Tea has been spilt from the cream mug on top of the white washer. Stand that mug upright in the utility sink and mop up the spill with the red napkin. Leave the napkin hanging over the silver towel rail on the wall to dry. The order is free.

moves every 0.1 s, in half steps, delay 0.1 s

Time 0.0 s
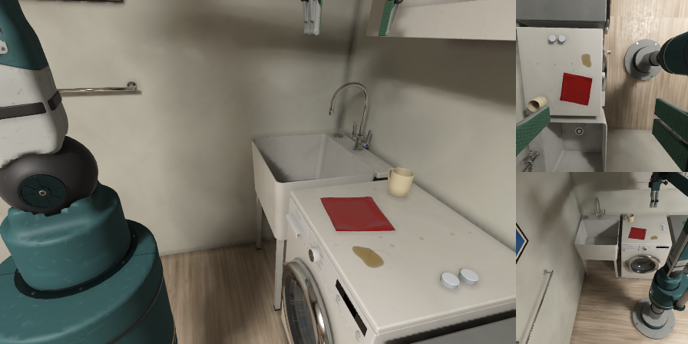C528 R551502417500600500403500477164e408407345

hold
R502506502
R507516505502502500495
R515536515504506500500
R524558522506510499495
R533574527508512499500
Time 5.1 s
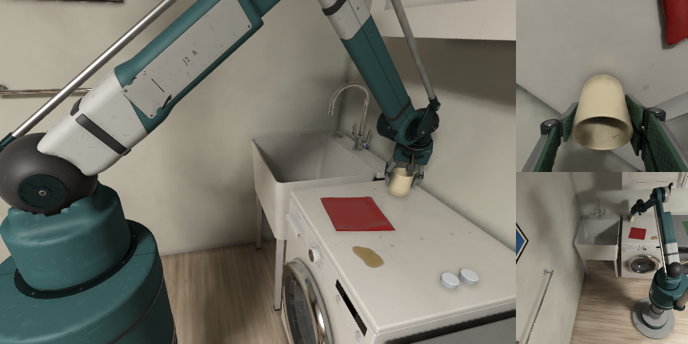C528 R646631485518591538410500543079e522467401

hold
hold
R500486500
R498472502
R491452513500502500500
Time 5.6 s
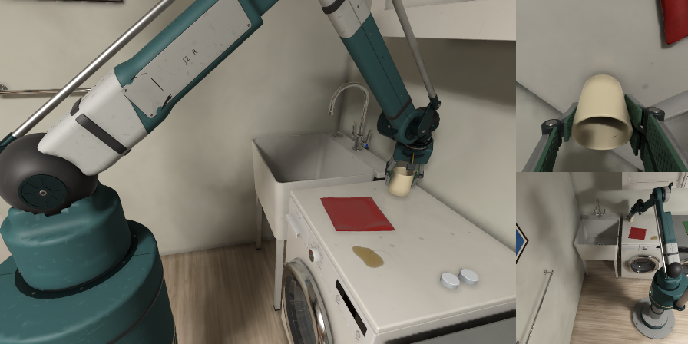C528 R646629485518591538410500543076e521466401

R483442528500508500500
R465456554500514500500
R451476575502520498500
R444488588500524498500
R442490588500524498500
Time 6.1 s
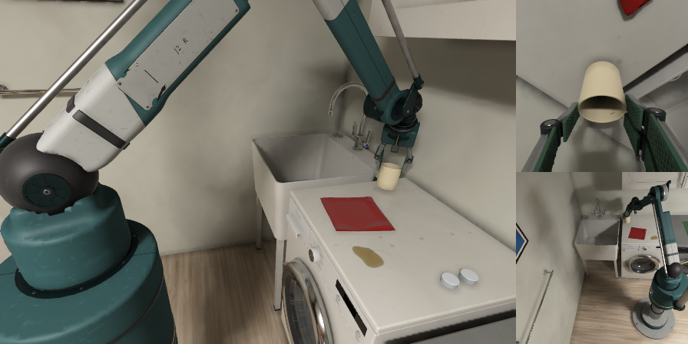C528 R637619499523591535416500554079e513459405

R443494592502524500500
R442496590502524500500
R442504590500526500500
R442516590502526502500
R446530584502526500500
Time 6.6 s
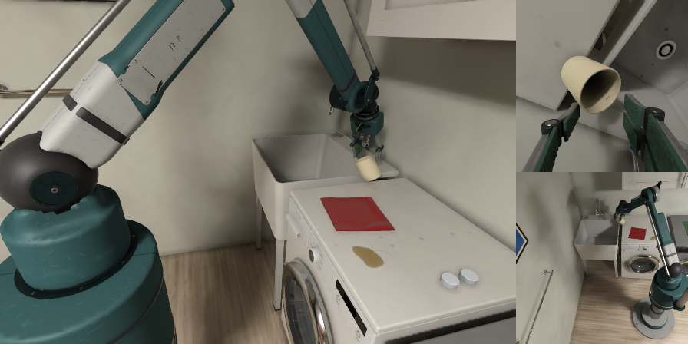C528 R621618524531591528432500573070e501458419

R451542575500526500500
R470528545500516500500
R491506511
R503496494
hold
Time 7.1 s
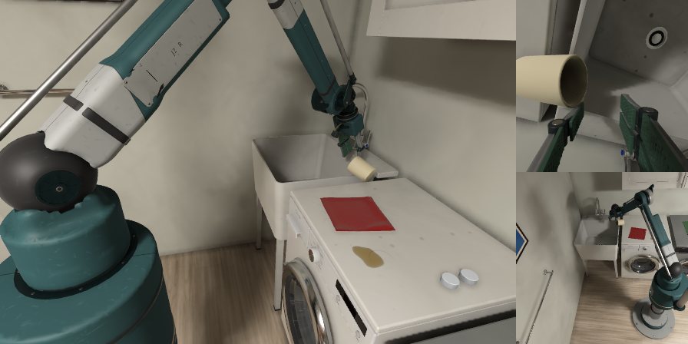C528 R613624536535591523444501583064e497463430

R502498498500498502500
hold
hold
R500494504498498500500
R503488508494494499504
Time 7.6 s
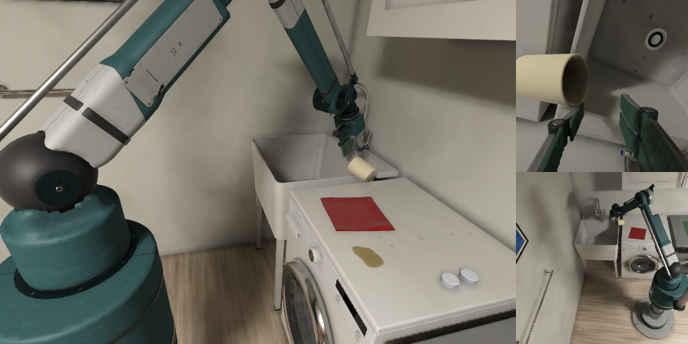C528 R613624536534591524443500582064e497463430

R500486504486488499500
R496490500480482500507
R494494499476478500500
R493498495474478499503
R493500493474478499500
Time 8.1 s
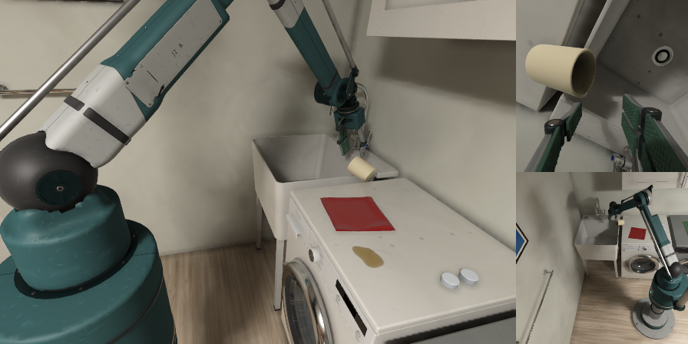C528 R612621536531594511429515569074e496464433

R493498491474478501504
R493500491474478501500
R491500493474478499503
R491500493472478499500
R493500493472478501504
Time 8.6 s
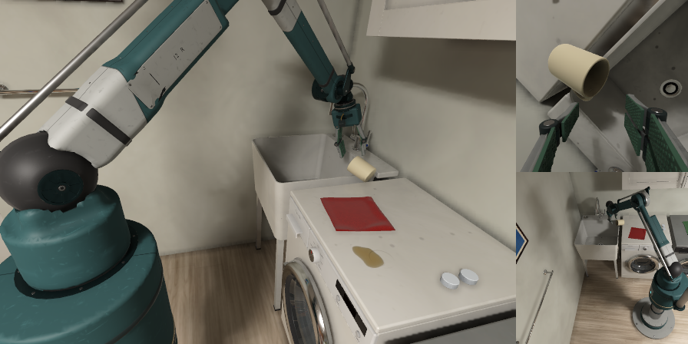C528 R610621534531595497417529548081e496467436

R493500493472478501500
R493500493474478499503
R493500493474478499500
R493498493472478499504
R493498493472478499500
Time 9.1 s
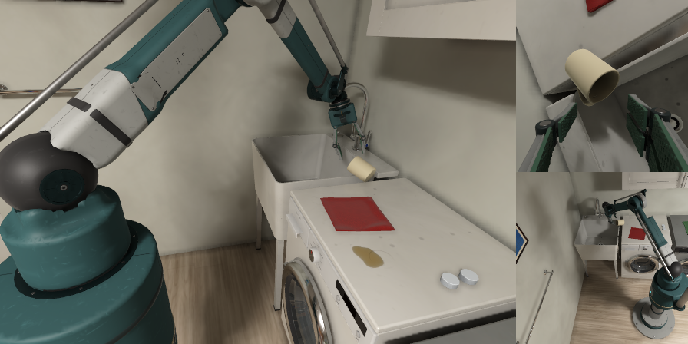C528 R608621532534592480409537520092e495472442

R493500493472478501503
R491500493474478501500
R491500493474478499503
R493498491472478499500
R495500492472478499504
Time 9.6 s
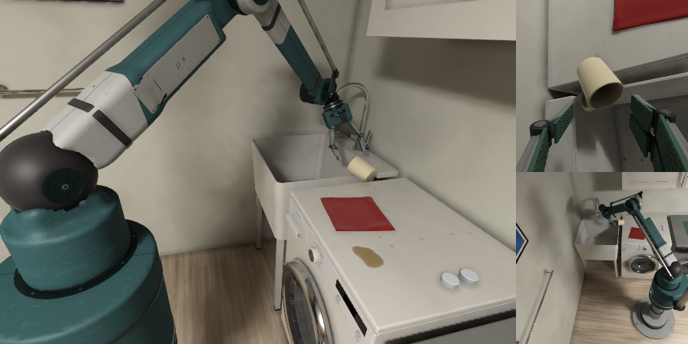C528 R606620529540585466408539489098e492476447

R491500493472478499500
R491500493472478499503
R493500493474478499500
R493498493474478501503
R493498495474480501500
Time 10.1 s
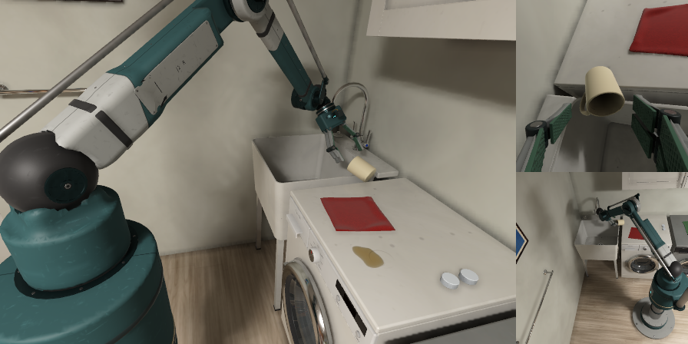C528 R604620527550575456415533460108e490480452

R495500494476482498500
R495500494480484498500
R496500496484488500504
R496500496486490499500
R496500496488490499500
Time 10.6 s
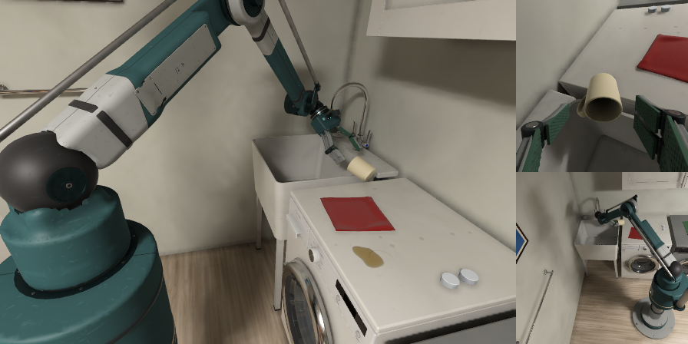C528 R603620526557566451423523441112e487482455

hold
hold
hold
R505506493
R513514489
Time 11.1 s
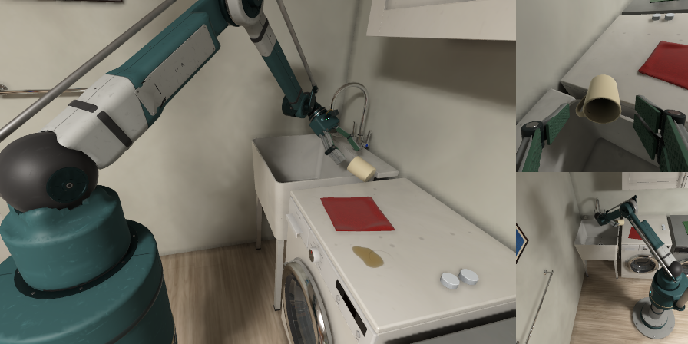C528 R603620525559563450425521437112e486482456

R522522482502500500500
R526528477504500502500
R528530475506500501500
R528528475506500499500
R526528475504500500500
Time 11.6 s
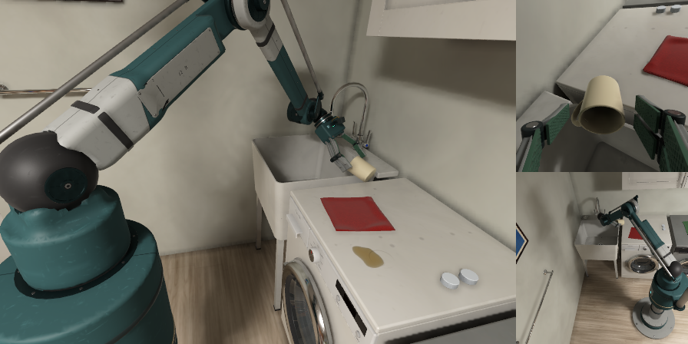C528 R609627519559565452425522438112e491485455

R526528477504500502460
R522524482504502502460
R515516487504502500460
R506508495
hold
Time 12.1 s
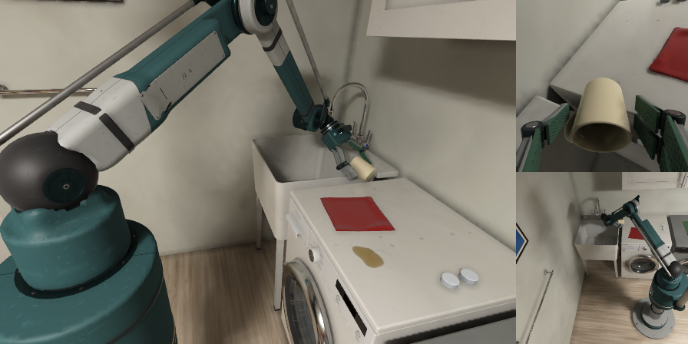C528 R615633514559566453424525440110e495487453

R500500500500500500462
hold
hold
hold
hold
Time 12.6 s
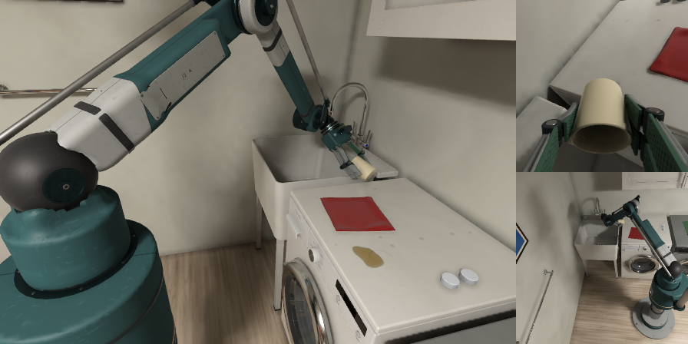C528 R615633514559566454424525440076e495487453

hold
hold
R500486502
R498472504502502500500
R488462517510510499500
